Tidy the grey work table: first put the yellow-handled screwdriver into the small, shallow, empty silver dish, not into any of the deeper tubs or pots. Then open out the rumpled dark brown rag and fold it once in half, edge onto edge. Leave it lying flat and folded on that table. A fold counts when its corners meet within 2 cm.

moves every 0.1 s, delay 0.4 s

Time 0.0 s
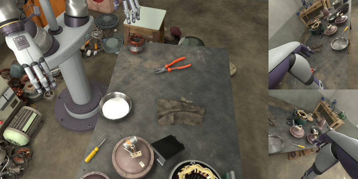C552 R423629366499600500555500417106t516488636i528615637m506616638r482616634 L488628455501600499444501583106t517512636i528385637m506384638r482384634

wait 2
Rr501490502 L501500500
R501500500r504459498
Rr506431479
R500500500r505431459
Rr503457464
Rr501482473
Rr500494486
Rr500497492
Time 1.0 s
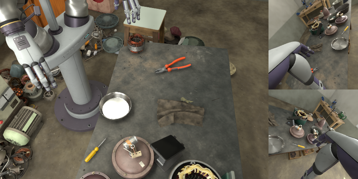C552 R423629366499600500555500417106t516488636i528615637m505616638r487562626 L488628455501600499444501583106t517512636i528385637m506384638r482384634

R507505494501498501500t500506501i499494501m500494500
R519513485502494501500t500511501i499489501m500488500
R527521477503492501500t500512501i499488500m500488500
R529525474503492501500t500512500i499490500m500488500
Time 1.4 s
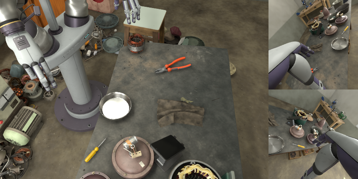C552 R423629366499600500555500417106t516488636i528615637m505616638r489532590 L488628455501600499444501583106t517512636i528385637m505384638r482384634

R530528473503492501500t500511500i499490500m500488500
R528529473502492500500t500512500i499489500m500488500
R526532473501493499500t500512500i499490500m500488500
R523533474500494499500t500511500i499490500m500488500
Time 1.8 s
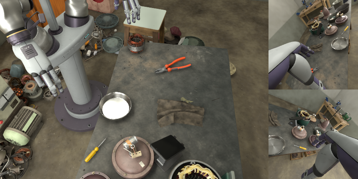C552 R432636359497600503562504422088t517499637i527603638m506604638r489531588 L488628455501600499444501583106t517512636i528385637m505384638r482384634

R521534475500495499500t500510500i499489500m500488500
R520537475500495498500t500509500i499488500m500488500
R517538476499495498500t500509500m500495500
R515539476498496498500t500508500i499493500m500495500
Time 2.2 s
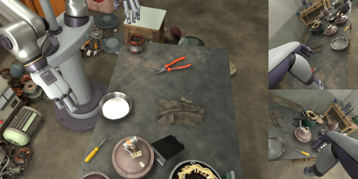C552 R444650347497600507571507430061t517513637i526591638m506590638r489531588 L488628455501600499444501583106t517512636i528385637m505384638r482384634

R513540478498497498500t500504499i500495499m500496499r500500499
R511543479498497498500t501516495i499488497m500488496r500499496
R508543481498497499500t500501500i500498500m500499500r500500499
R506545483498498499500t501510498i500495499m500496499r500499498
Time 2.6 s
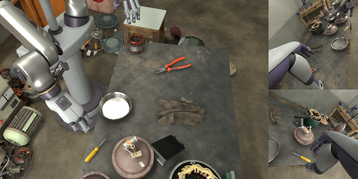C552 R452667336498600507577506436037t517524637i525578638m506578638r489531588 L488628455501600499444501583106t517512636i528385637m505384638r482384634

R504541488498499499500t499493502i500506501m500505502r500500502
R501536492
R500523496499500499500
R499510499
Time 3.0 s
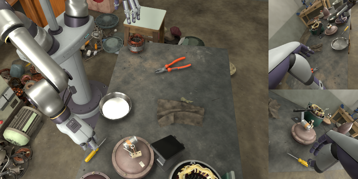C552 R456686327500600505580503440021t517533635i524570637m506571636r489530586 L488628455501600499444501583106t517512636i528385637m506384638r482384634

hold
R500500500
hold
R500501500
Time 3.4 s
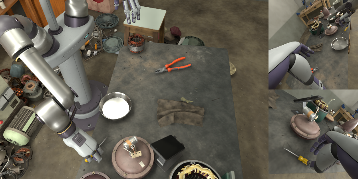C552 R457699324501600503580501440030t516529636i525575638m506574638r489530588 L488628455501600499444501583106t517512636i528385637m505384638r482384634

R500503501
R499505501
R499505501
R499505501
R499505501
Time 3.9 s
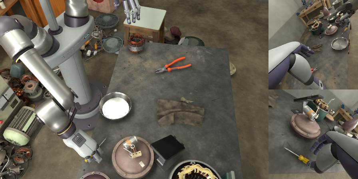C552 R457699325501600503580501440030t516528636i525575638m506574638r489530588 L488628455501600499444501583106t517512636i528385637m506384638r482384634

R499505501
R500505501
R500505501
R500506501
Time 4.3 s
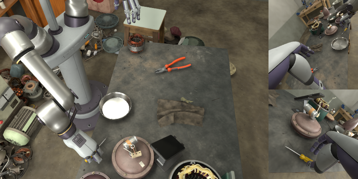C552 R456701325501600503580501440030t516528636i525575638m505574638r489530588 L488628455501600499444501583106t517512636i528385637m505384638r482384634

R500505500
R500505500
R500505500
R500505500
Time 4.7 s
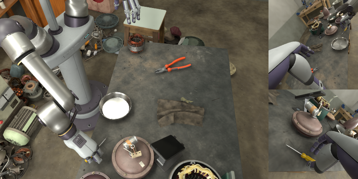C552 R456704326501600503580501440030t516528636i525575638m506574638r489530588 L488628455501600499444501583106t517512636i528385637m506384638r482384634

R500505499
R499500500
Rm500502501
hold
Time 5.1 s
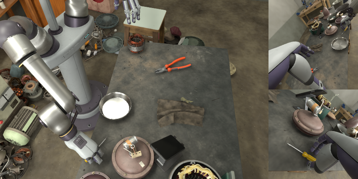C552 R456706326501600503580501440030t516528636i525575638m505574637r489530588 L488628455501600499444501583106t517512636i528385637m506384638r482384634

hold
hold
hold
Rt500504500i500496500m500496500
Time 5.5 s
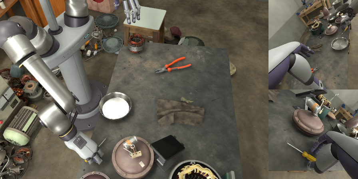C552 R456706325501600503580501440031t516528636i525575638m505574638r489530588 L488628455501600499444501583106t517512636i528385637m506384638r482384634

hold
Rt500504500i500496500m500495500
R500500500t500504500i500496500m500495500
Ri500496500m500496500
Rt500503500i500496500m500496500
Rt500503500i500496500m500496500
Rt500504500i500496500m500496500
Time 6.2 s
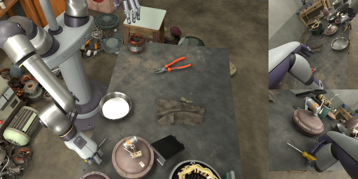C552 R456706325501600503580501440021t517532637i524570638m506569638r489530588 L488628455501600499444501583106t517512636i528385637m505384638r482384634

Rt500499500i500496500m500495500
R500501500i500496500m500501500
Rt500503500i500499500m500499500
Rt501510498i500499499m500498499r500500498
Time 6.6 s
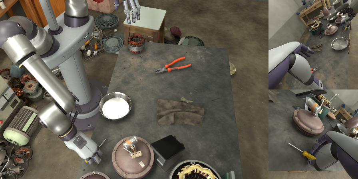C552 R456706325501600503580501440015t517535637i524566638m506565638r489530588 L488628455501600499444501583106t517512636i528385637m506384638r482384634

Rm500497499r500499496
R500502500i500497499m500496499r500498495
Rt500507498r500499495
Rr500499496
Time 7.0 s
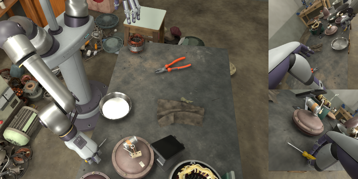C552 R456706325501600503580501440013t517535637i524564638m506564638r489530588 L488628455501600499444501583106t517512636i528385637m506384638r482384634

Rr500500496
hold
hold
R500497500
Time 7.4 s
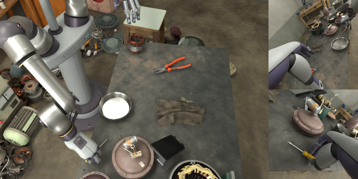C552 R456706325501600503580501440012t517536637i524564638m506564638r489529582 L488628455501600499444501583106t517512636i528385637m505384638r482384634

R500491500
R500484500
R500480500
R501474501
R501468502
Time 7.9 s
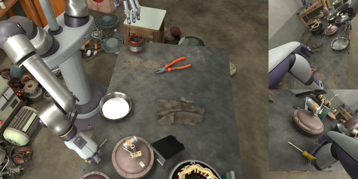C552 R456705325501600503580501440011t517536637i524564638m506564638r489529579 L488628455501600499444501583106t517512636i528385637m505384638r482384634

R503470508500499500500
R507475516500497500500
R512483526500492500500
R514493534500487500500
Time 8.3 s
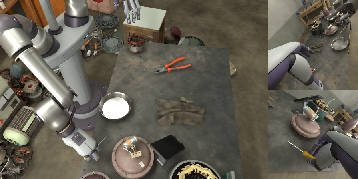C552 R456695326501600503580501440011t517536637i524564638m505563638r489529579 L488628455501600499444501583106t517512636i528385637m505384638r482384634

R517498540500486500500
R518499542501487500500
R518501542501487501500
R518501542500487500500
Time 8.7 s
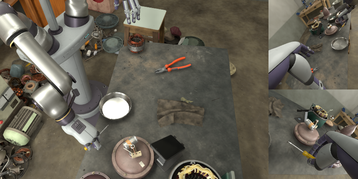C552 R460685334501600503585501447011t517536637i524564638m506563638r489529579 L488628455501600499444501583106t517512636i528385637m505384638r482384634

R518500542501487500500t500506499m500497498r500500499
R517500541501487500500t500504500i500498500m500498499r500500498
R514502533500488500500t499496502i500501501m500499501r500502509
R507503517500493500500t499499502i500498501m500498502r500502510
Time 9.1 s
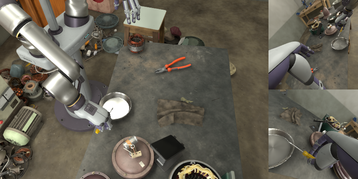C552 R468685352499600503594501466005t517540636i523562637m506561637r489529579 L488628455501600499444501583106t517512636i528385637m506384638r482384634

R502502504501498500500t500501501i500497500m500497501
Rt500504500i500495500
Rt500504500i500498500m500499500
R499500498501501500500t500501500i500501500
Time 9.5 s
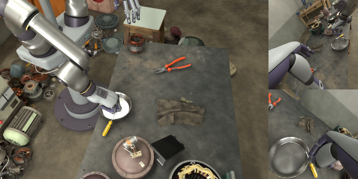C552 R475686368499600502599501484002t517542636i523561638m506559637r489529583 L488628455501600499444501583106t517512636i528385637m505384638r482384634

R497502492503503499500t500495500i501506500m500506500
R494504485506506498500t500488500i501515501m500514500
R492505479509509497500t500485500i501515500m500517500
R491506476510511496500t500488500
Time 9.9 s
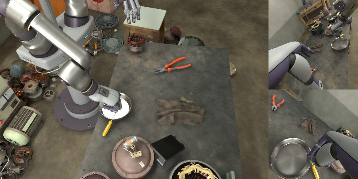C552 R475686368499600503599501484000t516544637i523558638m506557638r489531588 L488628455501600499444501583106t517512636i528385637m506384638r482384634

R491506475510511496500
R491506476510511496500
R492507480510511496500
R494508484510510496500
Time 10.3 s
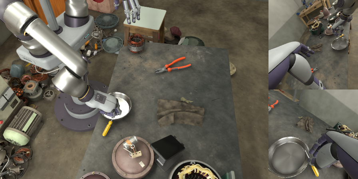C552 R472688360505599515596500471026t516531637i524573638m506573638r489531588 L488628455501600499444501583106t517512636i528385637m506384638r482384634

R496513488509509497500
R497516492508509497500
R498516497507508497500
R500512499505505498500
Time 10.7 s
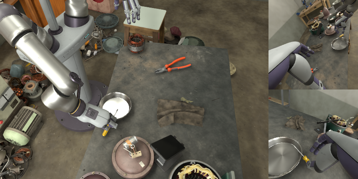C552 R469690352513595527591500458030t517528637i525574638m506575638r489531588 L488628455501600499444501583106t517512636i528385637m506384638r482384634

hold
R500501500500501500500
hold
hold
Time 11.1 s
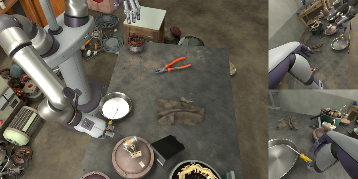C552 R468697350521591536584502446030t517528637i525574638m505575638r489531588 L488628455501600499444501583106t517512636i528385637m506384638r482384634

R501506502
R502512503
R502515503
R501514503
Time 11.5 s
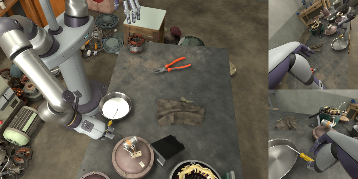C552 R468698350522591536584502446030t517528637i525574638m506575638r489531588 L488628455501600499444501583106t517512636i528385637m506384638r482384634

R500508502
hold
R500500500
hold
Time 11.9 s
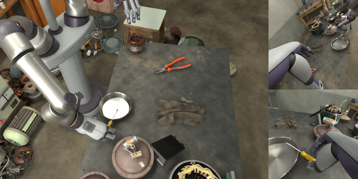C552 R469703351522591536584502446030t517528637i525574638m505575638r489531588 L488628455501600499444501583106t517512636i528385637m506384638r482384634

Rt500504500i500497500m500497500
Rt500506500i500495500m500495500
Rt500506500m500495500
Rt500505500i500495500m500495500
Rt500505500i500495500m500495500
Rt500505500i500495500m500495500
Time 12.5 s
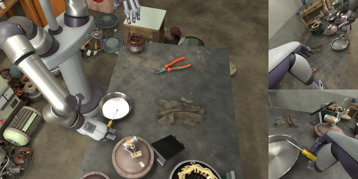C552 R469704352522591536584502446025t517531637i524572638m506572638r489531588 L488628455501600499444501583106t517512636i528385637m506384638r482384634

Rt500505500i500495500m500495500
Rt500502499i500499499m500499499
Rt500507498i500497499m500497499r500499498
Rt501512496i500495498m500495497r500498495
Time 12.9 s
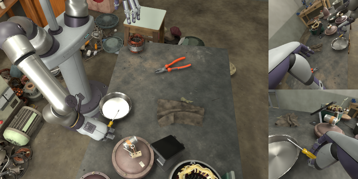C552 R469704352522591536584502446013t517536637i524566638m505566638r489531588 L488628455501600499444501583106t517512636i528385637m505384638r482384634

Rt501514495i499493498m500494497
Rt501513496r500499495
Ri499492497m500494497r500499495
Rr500499495
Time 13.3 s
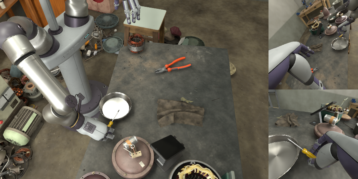C552 R469704352522591536584502446012t517538637i524566638m505565638r489530586 L488628455501600499444501583106t517512636i528385637m505384638r482384634

Ri499492498r500499495
R500499500i499493498m500494498r500499495
R500494500r500499495
R500488500r500500495
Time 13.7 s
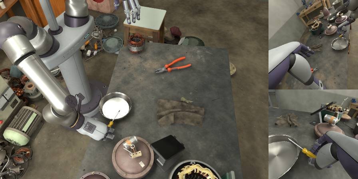C552 R469704352522591536584502446010t517538637i524565637m505565637r489528580 L488628455501600499444501583106t517512636i528385637m506384638r482384634

R501485501498498500500
R501484502496495501500r500501497
R502480504494492502500
R503476506491489503500
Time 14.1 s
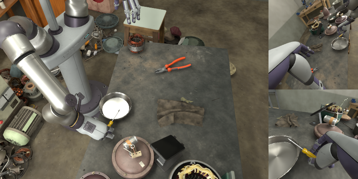C552 R469701352522591536584502446010t517538637i524565638m505564638r489527574 L488628455501600499444501583106t517512636i528385637m506384638r482384634

R505479512489488504500
R506486518489488504500
R508494524490487503500
R509499528490487503500
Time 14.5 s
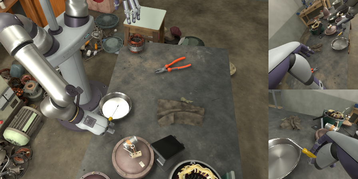C552 R469693353515594529590499456010t517538637i524565638m505564638r489528571 L488628455501600499444501583106t517512636i528385637m506384638r482384634

R509500529489488503500
R509501528489488503500
R506505520492491503500
R504508514495494502500
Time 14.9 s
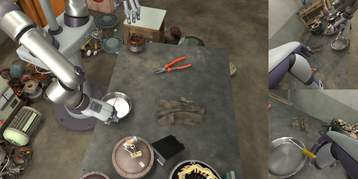C552 R472689362506599516597498474010t517538637i524565638m506564638r489528571 L488628455501600499444501583106t517512636i528385637m506384638r482384634

R503513508497496501500
R501516504
R500511501
hold
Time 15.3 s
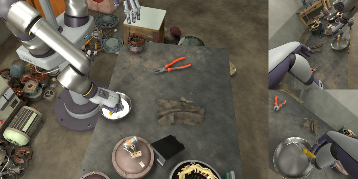C552 R475691371501600503599500488010t517538637i524565638m505564638r489528571 L488628455501600499444501583106t517512636i528385637m505384638r482384634

hold
R500500499
R500502499
R500504500
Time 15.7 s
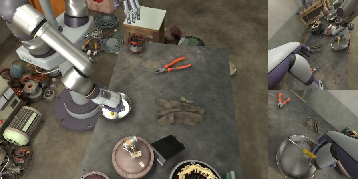C552 R476696372500600502599500490010t517538637i524565638m506564638r489528571 L488628455501600499444501583106t517512636i528385637m506384638r482384634

R500505500
R500506500
R500506500
R500505500
R500505499
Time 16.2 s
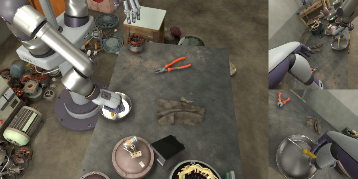C552 R476697372501600502599500490010t517538637i524565638m505564638r489528571 L488628455501600499444501583106t517512636i528385637m506384638r482384634

R500505499
R500505500
R500499500
hold
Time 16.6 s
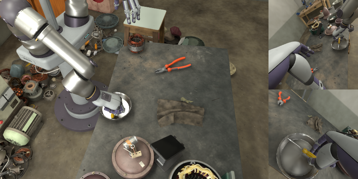C552 R476699372500600502599500490010t517538637i524565638m505564638r489528571 L488628455501600499444501583106t517512636i528385637m506384638r482384634

hold
hold
hold
hold
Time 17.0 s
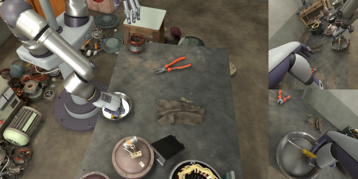C552 R476700372501600502599500490009t517539637i524565638m505564637r489528571 L488628455501600499444501583106t517512636i528385637m505384638r482384634

Rt500509497i500494498m500497498
Rt500503499i500498499m500499499
Rt500499500i500501500m500501500
Rt500499500i500502500m500501500
Rt500498500i500502500m500502500
Rt500498500i500502500m500502500
